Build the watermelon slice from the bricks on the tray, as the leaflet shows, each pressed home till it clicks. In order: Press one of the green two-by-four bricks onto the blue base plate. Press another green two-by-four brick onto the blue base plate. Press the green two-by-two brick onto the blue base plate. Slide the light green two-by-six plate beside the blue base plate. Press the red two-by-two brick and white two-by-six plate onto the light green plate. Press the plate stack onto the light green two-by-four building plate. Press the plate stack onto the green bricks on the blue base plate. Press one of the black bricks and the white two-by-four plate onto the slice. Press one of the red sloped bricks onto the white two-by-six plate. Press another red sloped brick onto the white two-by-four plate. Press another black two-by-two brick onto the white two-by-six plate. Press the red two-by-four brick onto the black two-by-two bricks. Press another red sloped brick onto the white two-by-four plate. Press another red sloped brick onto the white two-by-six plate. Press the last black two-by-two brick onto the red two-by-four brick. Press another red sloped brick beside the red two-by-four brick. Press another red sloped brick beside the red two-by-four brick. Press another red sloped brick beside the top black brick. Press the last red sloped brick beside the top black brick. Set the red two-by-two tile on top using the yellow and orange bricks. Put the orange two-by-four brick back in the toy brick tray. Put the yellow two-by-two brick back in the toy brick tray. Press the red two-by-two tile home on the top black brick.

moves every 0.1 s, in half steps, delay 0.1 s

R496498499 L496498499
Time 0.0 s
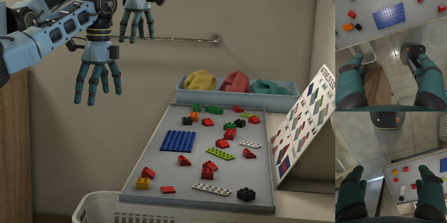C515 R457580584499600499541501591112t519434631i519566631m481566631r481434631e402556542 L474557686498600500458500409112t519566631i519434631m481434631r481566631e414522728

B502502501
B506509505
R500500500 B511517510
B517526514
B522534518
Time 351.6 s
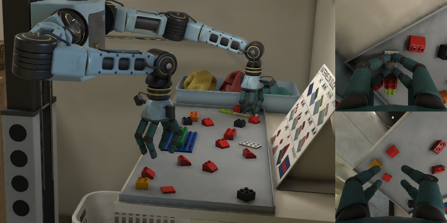C515 R494615588500600500573500568042t518470631i519529631m481530631r481471631e426553555 L577631754499600501441500419005t519512631i519491631m481488631r481511632e504558767

L498486502t500498499r500500499
L496488503t499500500i500500499
Lt500501500i500504497
hold
Li500503498
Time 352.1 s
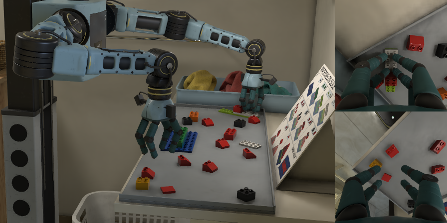C515 R494615588500600500574500568042t518470631i519529631m481530631r481471631e426553555 L577629755498600501441500419008t518510631i519486633m481489631r481511631e504557767

hold
L498498500t500506500i500495499m500494499r500506500
L498494500t500518501i500483500m500482500r500517501
L498490500t500517500m500483500r500517500
L496488501
L496490501
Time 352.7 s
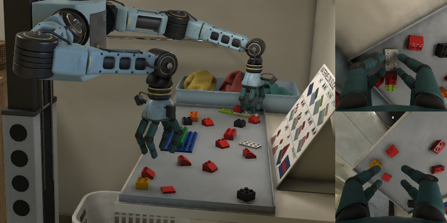C515 R494615588500600500574500568042t518470631i519529631m481530631r481471631e426553555 L577628755498600501441500419031t519524632i519477631m481477631r481522632e504557767

hold
L494498503
L491498505
L483498510502500502500
L472498518503500506500
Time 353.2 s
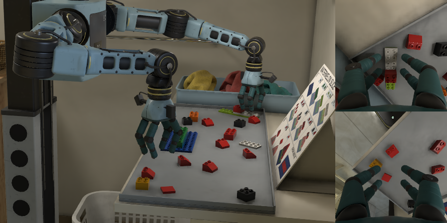C515 R494615588500600500574500568042t518470631i519529631m481530631r481471631e426553555 L577627755498600501441500419041t519529631i519472631m481472631r481529631e504556769

L465498525505500507500
L460498530505500509500
L458496530505500509500e486486528
L458496530505500509500
L460498530505500509500
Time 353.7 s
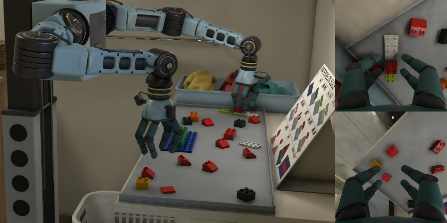C515 R494615588500600500574500568042t518470631i519529631m481530631r481471631e426553555 L570627760494600504441500419041t519529631i519472631m481471631r481529631e501554775

L465500525505500507500
L472498520505500505500
hold
L489500506
hold
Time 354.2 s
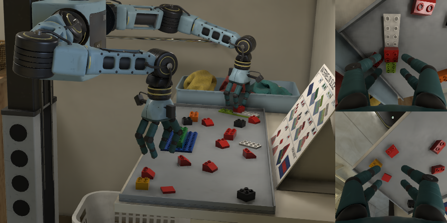C515 R494615588500600500574500568042t518470631i519529631m481530631r481471631e426553555 L564627764489599508441500419041t519529631i519472631m481471631r481529631e498552780

L496500501
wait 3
L498504502
L498510502
L498516502
L498520500500502500500
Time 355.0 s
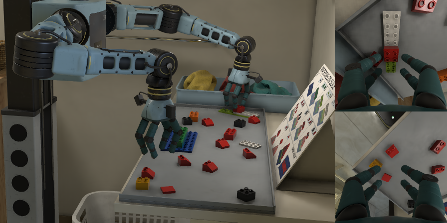C515 R494615588500600500574500568042t518470631i519529631m481530631r481471631e426553555 L563627765489599508441500419041t519529631i519472631m481471631r481529631e498553780

L498520500
L498518500
hold
hold
hold
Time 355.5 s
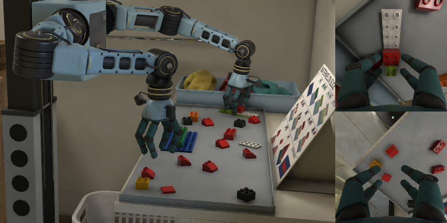C515 R494615588500600500574500568042t518470631i519529631m481530631r481471631e426553555 L564631765489599508440500420041t519529631i519472631m481471631r481529631e498554779

hold
hold
Lt500495500i500506500m500505500r500495500
hold
hold
Lt500496500i500506500m500505500r500495500
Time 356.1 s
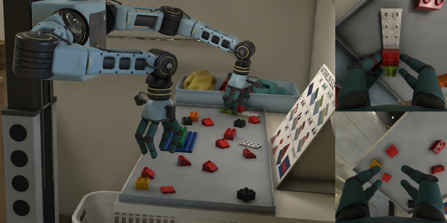C515 R494615588500600500574500568042t518470631i519529631m481530631r481471631e426553555 L563632765489599509440500420033t519525631i519476631m481475631r481525631e498555779

Lt500496500i500506500m500505500r500496500
Lt500496500r500496500
Lt500501500i500500499m500505500r500496500
Lm500504500r500496500
Lm500504500r500496500
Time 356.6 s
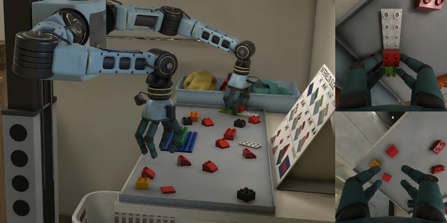C515 R494615588500600500574500568042t518470631i519529631m481530631r481471631e426553555 L563631765489599508440500420030t519523631i519478632m481481631r481520631e498555779

Lm500504500r500496500
Lm500504500r500496500
Lm500504500r500496500
Lm500504500r500496500
Lm500504500r500496500
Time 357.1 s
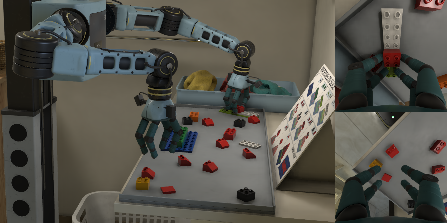C515 R494615588500600500574500568042t518470631i519529631m481530631r481471631e426553555 L564632765489599508440500420031t519524631i519478631m481486631r481514631e498555779

Lm500504500r500496500
Lm500504500r500501500
Lm500504500
L498496500m500504500
L498492500t500496499i500505499m500504498r500495498
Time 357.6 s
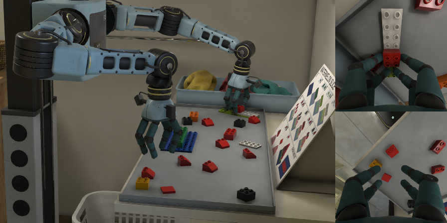C515 R494615588500600500574500568042t518470631i519529631m481530631r481471631e426553555 L564632765489599508440500420031t519524631i519478631m481492631r481513631e498555779

L498488500t500487496i500519494m500516492r500481492
L498482500t500477491i500533484m500528481r500468481
L498476500t500472487i500540476m500533473r500464474
L498470500
L496464501i500541475m500533473r500466474
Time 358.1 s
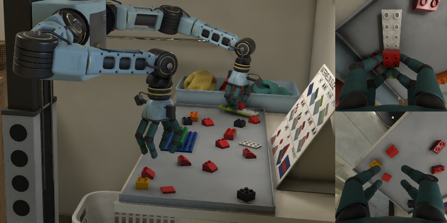C515 R494615588500600500574500568042t518470631i519529631m481530631r481471631e426553555 L564628765489599508440500420025t519521630i519480631m481497629r481506629e498554779

L496462501
L496464501
L498468500
L498476500
hold
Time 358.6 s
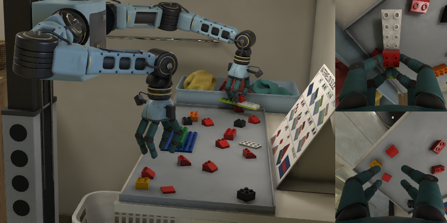C515 R494615588500600500574500568042t518470631i519529631m481530631r481471631e426553555 L563621765489599508440500420025t519521630i519480631m481497629r481506629e497551781

hold
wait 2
Lt500475490m500498499r500502499
Lm500490501r500511502
Lr500511502
Lm500489502r500512502
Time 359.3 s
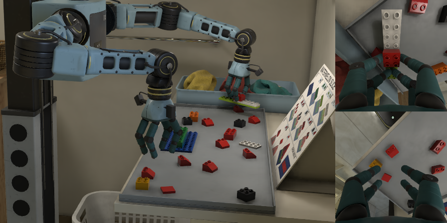C515 R494615588500600500574500568042t518470631i519529631m481530631r481471631e426553555 L563620765489599508440500420025t519521630i519480631m481492629r481510629e497550781

Li500540475m500488502r500512502
Lm500488502r500512501
Lm500488501r500512501
hold
hold
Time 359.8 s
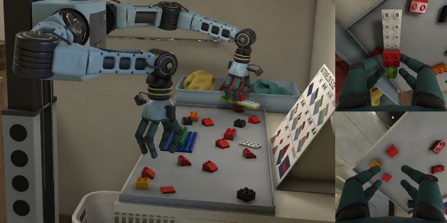C515 R494615588500600500574500568042t518470631i519529631m481530631r481471631e426553555 L563620765489599508440500420025t519521630i519480631m481476631r481527632e497550781

hold
hold
L488492483
L475488465
L460482439500506500500
L447482420498512500500
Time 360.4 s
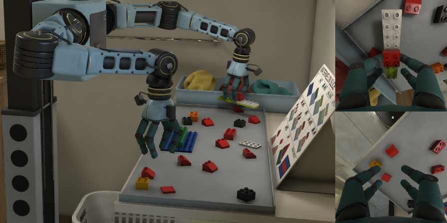C515 R494615588500600500574500568042t518470631i519529631m481530631r481471631e426553555 L561619761489599508440500420025t519521630i519480631m481473631r481530632e496550782

L437486405498524500500
L434490398498534500500
Re502504500 L432494396498542500500e505488493
L432496396496546501500
L432498396496546501500
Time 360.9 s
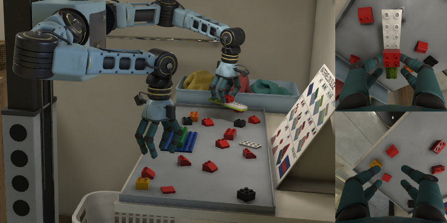C515 R494615588500600500574500568042t518470631i519529631m481530631r481471631e426553555 L549617741492599510425500434025t519521630i519480631m481473631r481530632e495548783

L432498396496546501500
L432498396496546501500
L432498396496546501500
L432498394496546501500
L432498394498546500500
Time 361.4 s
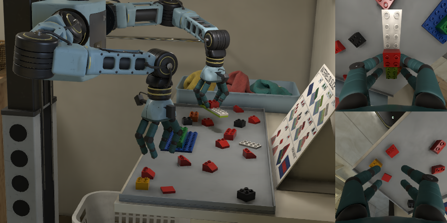C515 R494615588500600500574500568042t518470631i519529631m481530631r481471631e426553555 L536617720496599510407500463025t519521630i519480631m481473631r481530632e498547779

L432498396498546500500e532496439
L434498396496546501500
L434498398496546501500
L434500398496546501500
L436508399496542499500
